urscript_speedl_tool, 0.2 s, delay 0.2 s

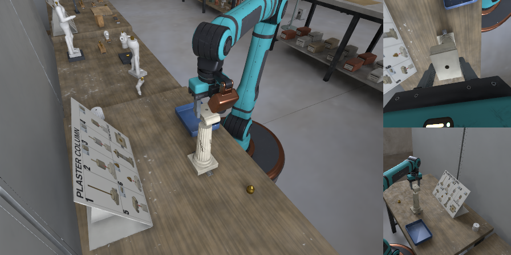R 56 445 558, 0 100 0, 89 0 45, 56. Camera 717, 1 68 73, 100 -2 0

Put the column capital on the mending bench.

speedl(in_tool([0.002, 0.000, -0.037, 0.00, 0.00, 0.00]), a=5)
rq_move(135)
